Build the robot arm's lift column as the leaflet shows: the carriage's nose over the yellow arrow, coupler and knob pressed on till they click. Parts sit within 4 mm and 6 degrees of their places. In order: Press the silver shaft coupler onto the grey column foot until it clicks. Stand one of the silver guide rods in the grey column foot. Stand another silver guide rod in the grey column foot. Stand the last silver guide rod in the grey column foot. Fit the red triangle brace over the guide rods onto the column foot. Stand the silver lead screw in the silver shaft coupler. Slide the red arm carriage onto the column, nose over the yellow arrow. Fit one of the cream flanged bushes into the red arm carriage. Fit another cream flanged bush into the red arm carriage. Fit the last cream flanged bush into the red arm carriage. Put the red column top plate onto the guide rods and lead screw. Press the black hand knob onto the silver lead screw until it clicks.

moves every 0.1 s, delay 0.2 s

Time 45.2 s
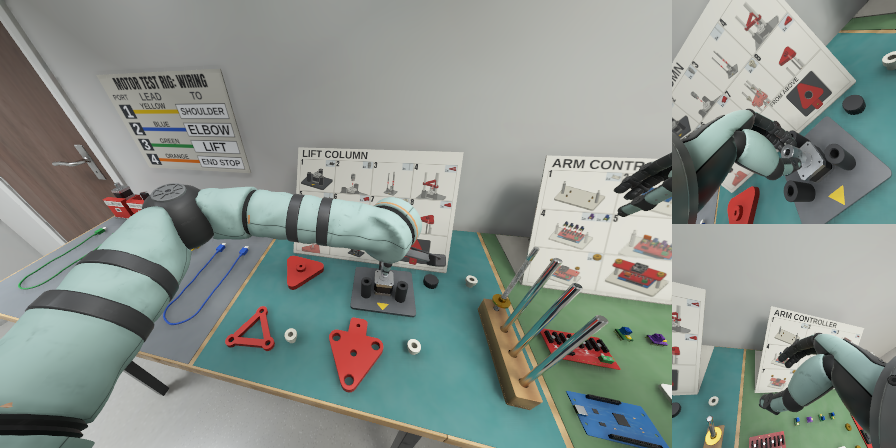C536 R592543318472592528572501569050t513508604i520571605m505571605e619520224 L517595339499600500483500401012t513475604i521451606m505451606e439543317

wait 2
L499498499
hold
L499499499
hold
Lt501493498i498504498m500503498
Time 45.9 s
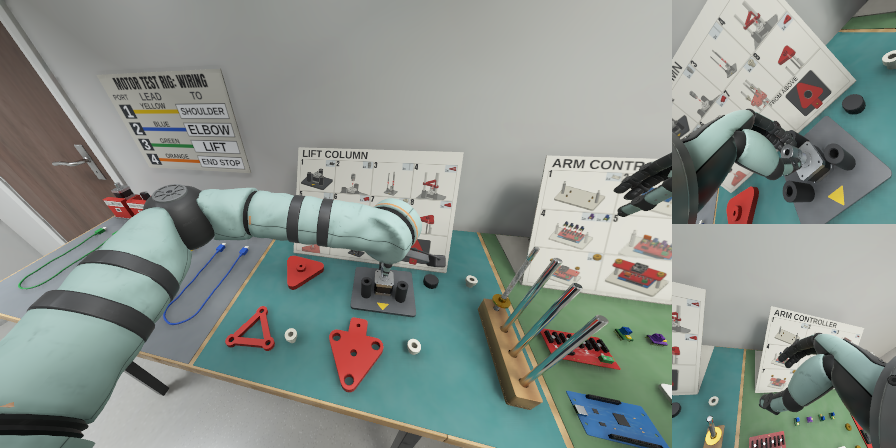C536 R592543318472592528572501569050t513508604i520571605m505571605e619520224 L518595340499600500483500401013t513476604i521450605m505450605e439543317

Lt500499500i500501500m500501500
Lt500501500i500499500m500499500
Lt500501500i500499500m500499500
Lt500502500i500498500m500498500
Lt500503500i500497500m500497500
Lt500507500i500491500m500490500
Li500490500m500490500
Lt500503500i499493500
hold
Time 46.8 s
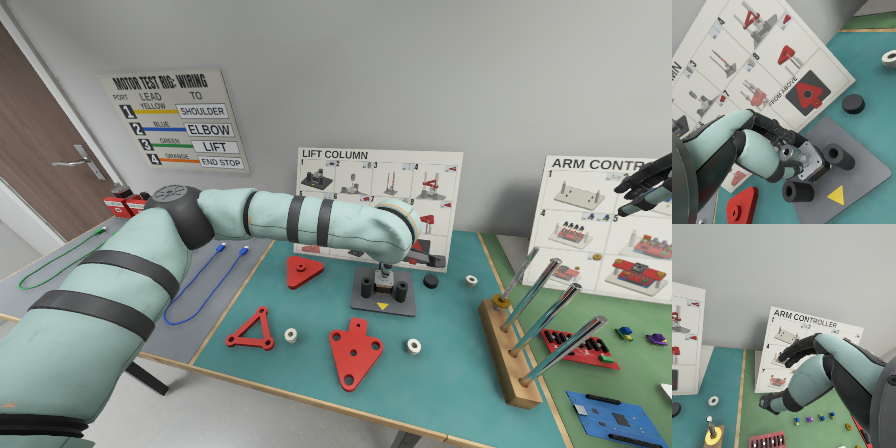C536 R592543318472592528572501569050t513508604i520571605m505571605e619520224 L518595339499600500483500401031t513483605i521440606m505439606e439543317

hold
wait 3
R495499495499503499500t500505500i500495500m500496500 L498490499
R491499490497506499500t500511500i500490500m500490500 L496479500
R486499485495509498500t500511500i500489500m500488500 L486471501
R482499481494512497500t500503500i500499500m500499500 L475466503
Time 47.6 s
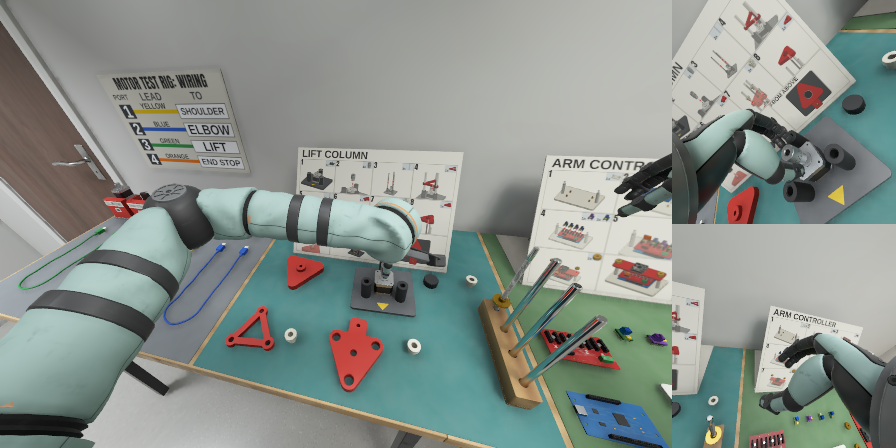C536 R591544317473592528574501567045t513510604i520568605m505569605e619519224 L517592339499600500483500401033t513483605i520438606m505438606e438541317

R479499478493515497500i500499500m500500501 L463467506
R479499477492516497500t500499500m500500501 L456470507
R479499478492515497500t500504500i500496500m500496500 L454472508
R479500478491515497500t500502500i500498500m500498500 L454472508
R479501478491515497500t500502500m500498499 L454473508
